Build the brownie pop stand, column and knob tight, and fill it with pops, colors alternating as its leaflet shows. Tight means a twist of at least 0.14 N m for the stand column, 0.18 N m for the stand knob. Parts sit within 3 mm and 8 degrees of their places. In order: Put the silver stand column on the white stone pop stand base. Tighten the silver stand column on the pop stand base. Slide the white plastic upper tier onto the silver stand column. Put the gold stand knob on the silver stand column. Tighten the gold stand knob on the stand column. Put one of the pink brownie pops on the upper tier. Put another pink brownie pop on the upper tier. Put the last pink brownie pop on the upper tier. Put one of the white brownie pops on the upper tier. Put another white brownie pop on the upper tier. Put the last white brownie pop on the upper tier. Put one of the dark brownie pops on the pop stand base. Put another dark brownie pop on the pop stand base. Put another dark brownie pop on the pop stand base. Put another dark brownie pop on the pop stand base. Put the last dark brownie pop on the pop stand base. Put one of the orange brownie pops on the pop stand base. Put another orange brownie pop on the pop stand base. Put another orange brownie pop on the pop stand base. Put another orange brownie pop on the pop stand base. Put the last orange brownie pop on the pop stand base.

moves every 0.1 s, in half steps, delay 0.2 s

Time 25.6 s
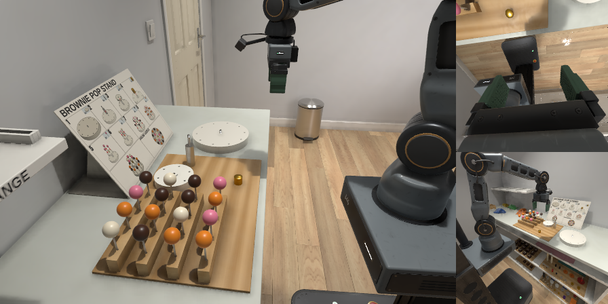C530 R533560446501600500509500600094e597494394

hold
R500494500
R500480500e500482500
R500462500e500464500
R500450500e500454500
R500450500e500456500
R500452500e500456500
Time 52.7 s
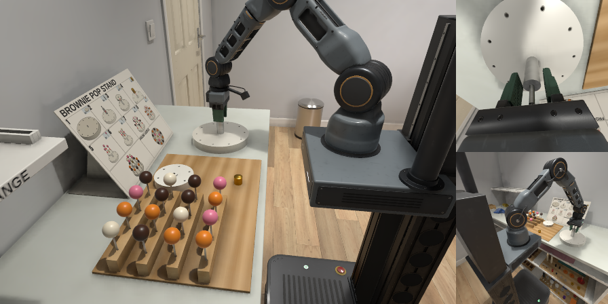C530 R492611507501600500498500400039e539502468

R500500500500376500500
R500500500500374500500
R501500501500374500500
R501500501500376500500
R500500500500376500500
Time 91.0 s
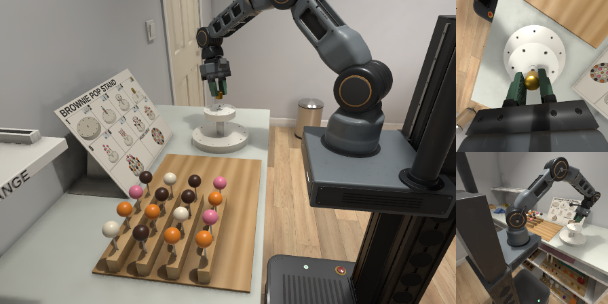C530 R492588506515595473414500450025e541502470

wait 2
R500500500
R499502499
R500506497
R501508499
R501508499
R500508500
R500508500
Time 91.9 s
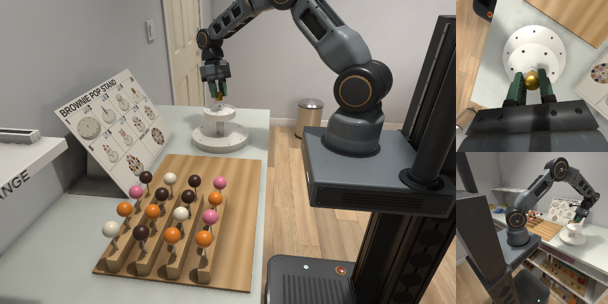C530 R492589506515595473414500450025e541502470

R500510500
R501510499499500499500
R500512500
R500512500
R500512500
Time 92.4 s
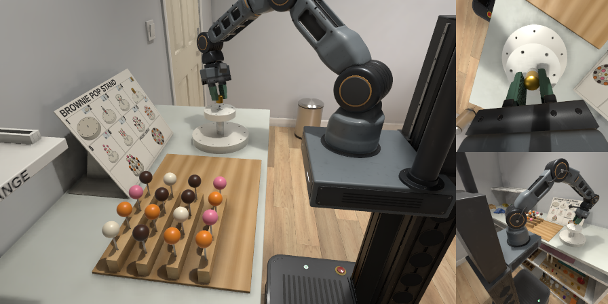C530 R492592506516595472414500450025e540504471

R500510500
R500510500
R500510500
R500500500
hold
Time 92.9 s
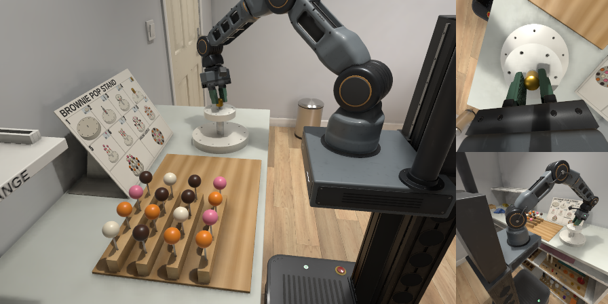C530 R492595506516595472414500450025e539505471

hold
hold
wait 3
R501498499
R501496499
R501498499
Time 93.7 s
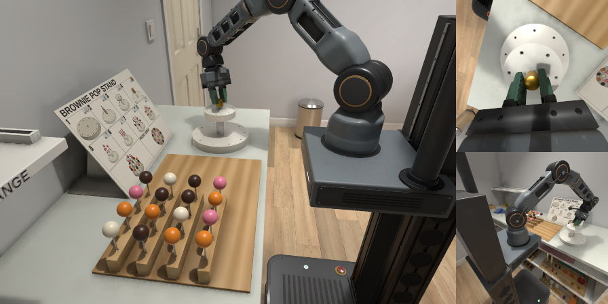C530 R492595506516595472414500450025e539505471

R500504500
R500508500
R500500500
hold
hold
hold
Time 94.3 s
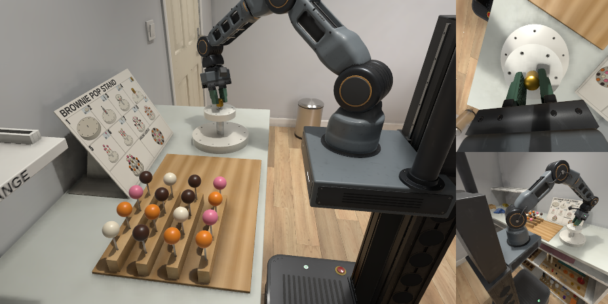C530 R492594506516595472414500450025e539505471

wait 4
R500498500
R500500500
R500504500
R500506500
R500508500
R501510499
R501508499
R501506499
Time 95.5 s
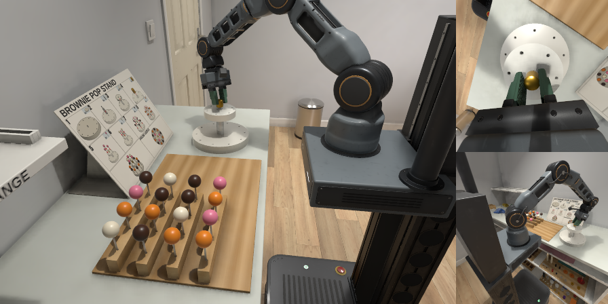C530 R492596506516595472414500450025e539505471

hold
hold
R500500500500500500500
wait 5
R500500497500500500515
R500500497500500500512
hold
hold
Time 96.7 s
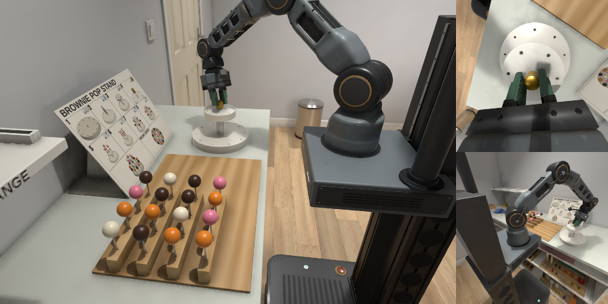C530 R492596506516595473414500450027e539505471

hold
hold
R500500500504498501500
R500502500514494509500
R500502500521490513500
R500502500525488515500
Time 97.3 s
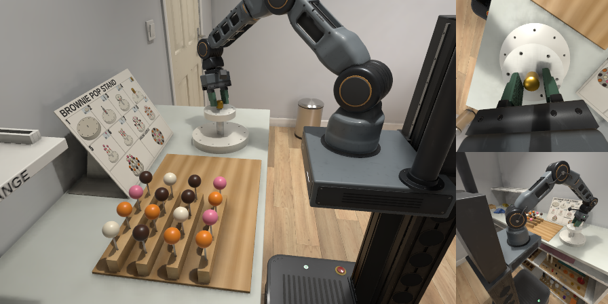C530 R492596506515596475414500449037e540504470

R500504503525488515500
R499504501525490517500
R499502501520492515500
R500500500510494507500
hold
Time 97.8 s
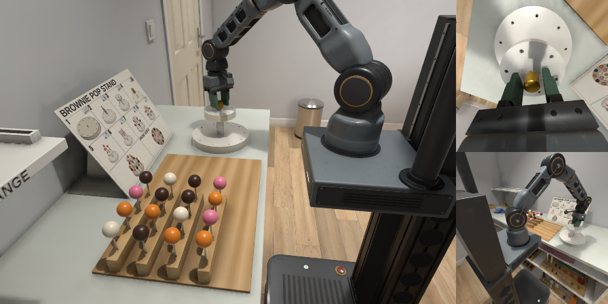C530 R492598506503600497419501441037e544497464

hold
R500500500500502500463
hold
R500500500500500500500
R500500500
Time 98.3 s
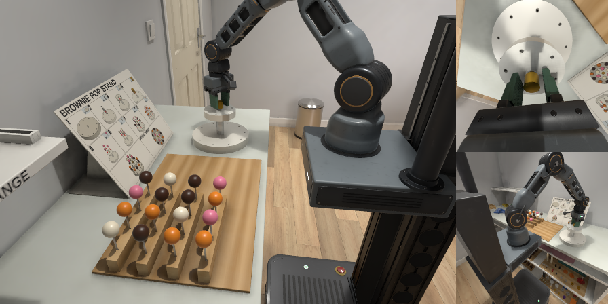C530 R492598506501600500420501440037e544496464

hold
hold
hold
hold
R500502500500550500500
R499502501500600500500
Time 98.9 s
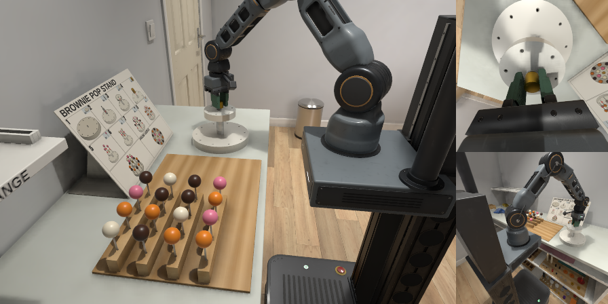C530 R492598506501600500420501440025e544496464

R499504501500622500500
R499504501500624500500
R499504501500624500500
R499504501500624500500
R499504501500624500500
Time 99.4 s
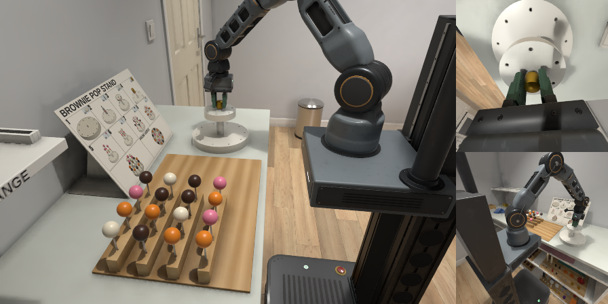C530 R492598506501600499406501535025e544496464

R500504503500626500500
R500504503500626500500
R501504501500624500500
R501504501500624500500
R501504501500624500500
